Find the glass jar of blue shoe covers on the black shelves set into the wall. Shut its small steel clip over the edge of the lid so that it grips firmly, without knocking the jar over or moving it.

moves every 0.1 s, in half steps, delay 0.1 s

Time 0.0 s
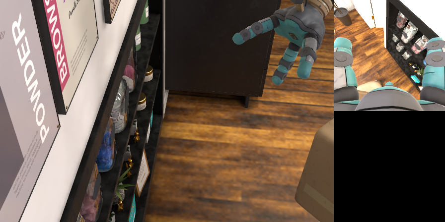C543 R556625417442556441454536581133t500420620i569540620m431540620e686558424

hold
R493508505504500505500t500504500i497498500m503498500
R483522513511498509500t500507500i494497500m506497500
R470538524519496516500t500510500i492495500m508495500
R458550533526494520500t500511499i491495499m509495499
R451556536529494522500t500511499i491495499m509495499
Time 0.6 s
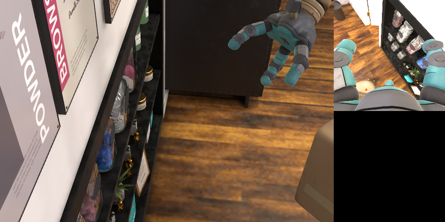C543 R551630420438557445449525583123t500428620i562536620m438536620e680556426

R448558537531494523500t500511499i491495499m509495499
R450558538534492522500t500511500i491495500m509495500
R450558538535492520500t500511500i490494500m510494500
R450558538534494517500t500511500i490494500m510494500
R451558536535494516500t500512500i490494500m510494500
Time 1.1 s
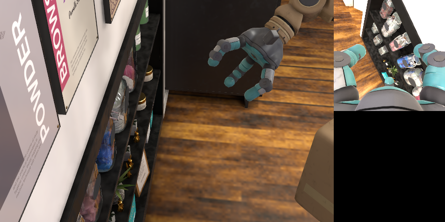C543 R538646429430557457442491581092t500445619i549528620m451528620e656551432

R453558537536494514500t500512500i490494500m510494500
R451558536536494514500t500512500i490494500m510494500
R450558538536494514500t500512500i490494500m510494500
R450558538537492512500t500512500i489494500m511494500
R450560538538492511500t500512500i489494500m511494500
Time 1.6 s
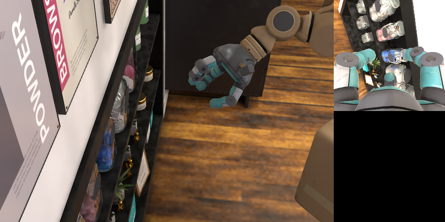C543 R525661439425559470441459569059t500462620i535520620m465520620e629553439

R450560538539492509500t500512500i489494500m511494500
R450560538537492508500t500512500i489494500m511494500
R451558536538492506500t500512500i489493501m511493501
R451558536539492504500t500511500i488493502m512493502
R449560535537492503500t500506500i492495502m508495502
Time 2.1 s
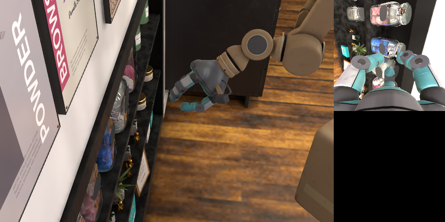C543 R511678450421560486441432544024t500481620i521512623m479512623e602565445

R448560537537492503500t500504499i492495499m508495499
R450558538538492502500t500504498i492495497m508495497
R451558536538492499500t500508495i486492492m514492492
R453556537536492498500t500500501i498499499m502499499
R459548531531494499500t500502499i497498498m503498498
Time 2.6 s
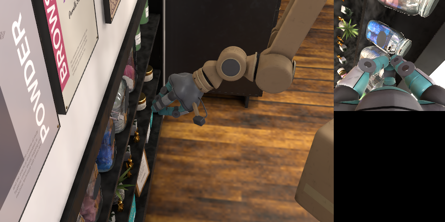C543 R498694459421561500439422514002t500488618i509505620m491505620e585579449

R471534522524496498500t500498502i502501501m498501501
R484520512t500498501i503501501m498501501
R494508506505500499500m497502502
hold
hold
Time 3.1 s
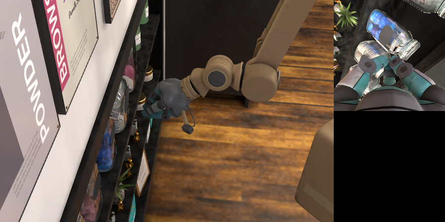C543 R494699463422562505438421504005t500486620i509505620m489506621e581584449

hold
hold
R497516505499500497500
R491534511
R477554516499500497500
R464560514
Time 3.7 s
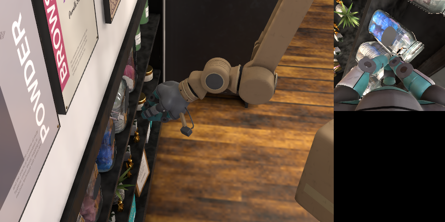C543 R492705465422563505437422504006t500485620i509505620m488507621e577589451

R455558510501500503500
R451548508501500510500
R454534508502500517500
R458520505502500520500
R466506503501500519500
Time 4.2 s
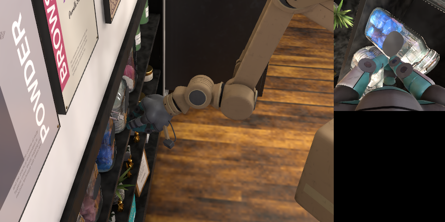C543 R480716467417555506445417504006t500485620i509505620m488507621e569604453

R474494501500500516500
R487482502500500512500
R497476501502500508500
R504470500501500505500
R508468498500500504500
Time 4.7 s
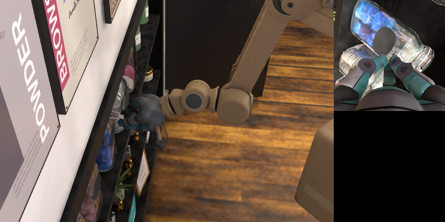C543 R476712467412547506453412503006t500485620i509505620m488507621e568605453

R507466500500500504500i504502502
R505466499i505503503
R500466500501500503500
R496466500500500504500i505503503
R490466501
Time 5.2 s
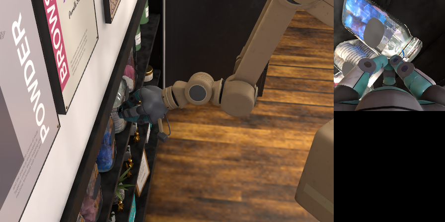C543 R477705467411545506455411503008t500485620i512507621m488507621e571600452

R487468502
R486472501
R484478500
R484484500
R486488501
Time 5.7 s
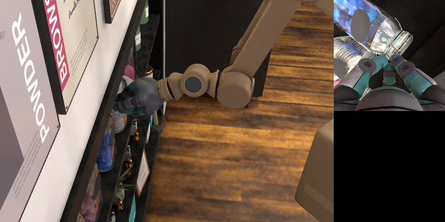C543 R473698467410544506456410503008t500485620i513507622m488507621e574594451

R487492502
R490496501i501501500
R495498501
R497498501
hold
